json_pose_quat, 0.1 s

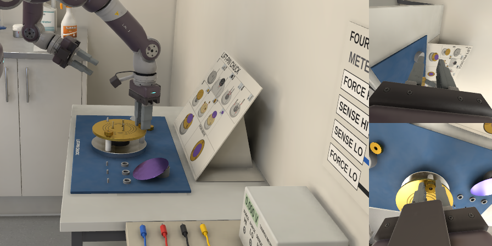R 545 -6 85, 1 0 -100, 42 -91 0, 24. L 399 318 161, 86 -23 -45, 44 -11 89, 30. Base. Camera 384 -1461 642, 18 92 -35, 98 -16 8
{"right": {"position": [0.545, -0.006, 0.085], "rotation": [0.000, -0.977, -0.214, -0.003], "gripper": 0.024}, "left": {"position": [0.399, 0.318, 0.161], "rotation": [0.416, 0.672, 0.524, 0.318], "gripper": 0.030}, "base": [0.000, 0.000, 0.000]}

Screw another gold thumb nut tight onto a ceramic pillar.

{"right": {"position": [0.545, -0.007, 0.084], "rotation": [0.002, -0.999, 0.046, 0.000], "gripper": 0.000}}
